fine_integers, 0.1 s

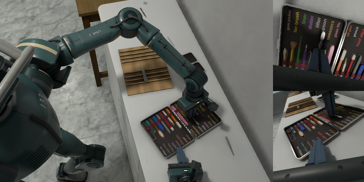R 536 100 816, -19 90 -40, 98 21 1, 0. L 569 261 812, 10 -10 -99, -75 -67 -1, 4. Base. Camera 422 -244 1747, -8 52 -85, 99 16 1
53591,9959,81618,-13094,-16265,-8703,0,56867,26061,81234,28161,-12643,2045,394,0,0,0

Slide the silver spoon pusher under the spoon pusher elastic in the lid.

53542,9910,81204,-13151,-16346,-8627,23,56926,26142,81235,28179,-12652,1907,1894,-7,3,1
